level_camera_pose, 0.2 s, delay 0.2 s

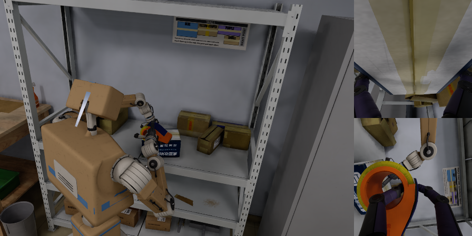R -96 679 1294, -6 -4 100, 17 -99 -3, 20, tips 0 -23 145, 0 14 146. L -47 866 1501, 46 88 6, -13 0 99, 126, tips 0 95 131, 0 -94 134. Base. Camera 976, 3 43 90, 100 -7 0
R476670573494496600517401497020t500500500i500500500 L488716625546588506487500599126t500500500i500500500 B500500500

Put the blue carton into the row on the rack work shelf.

R476670574494496600516401497005t500530486i500464479 L467717627546588507486500599126t500486508i500525512
